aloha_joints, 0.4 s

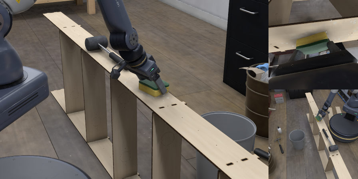R joints 43 59 102 -30 -15 17, 444 -315 513, 47 -26 -84, 49 87 0, 81. Torso joints 261. Camera -763 -752 1078, 84 35 -41, 38 -92 -1
[0.743, 1.029, 1.778, -0.517, -0.253, 0.301, 0.74, 0.261]

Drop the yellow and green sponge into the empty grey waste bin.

[0.830, 1.017, 1.765, -0.743, -0.250, 0.452, 0.73, 0.261]
